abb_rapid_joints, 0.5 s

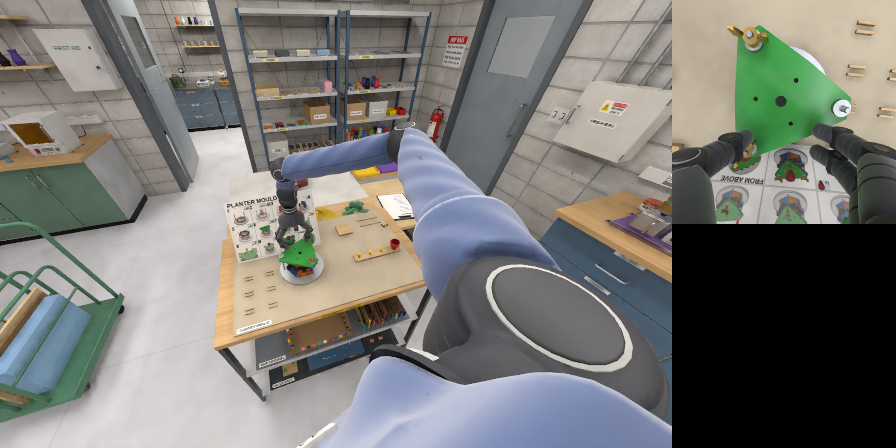R joints 88 50 -106 90 -73 -2 61, 794 -409 1008, 0 0 -100, 36 93 -1, 74, tips 0 -51 176, 15 46 177, -15 46 177. Torso joints 919. Base. Camera 121 -65 1743, 57 -50 -65, -66 -75 0
MoveAbsJ [87.7,49.7,-105.6,90.0,-73.1,-1.8,61.4], vmax, fine, tool0;
g_MoveTo 74.1;
Set_thumb [0.0,-51.0,175.8];
Set_index [15.2,45.7,176.6];
Set_middle [-15.2,45.6,176.7];
Set_torso [918.8];
Set_base [0.0,0.0,0.0];

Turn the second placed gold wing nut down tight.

MoveAbsJ [87.5,46.8,-104.9,84.7,-73.1,-0.6,59.4], vmax, fine, tool0;
g_MoveTo 68.2;
Set_thumb [0.0,-44.7,174.6];
Set_index [15.2,45.2,176.3];
Set_middle [-15.2,45.3,176.3];
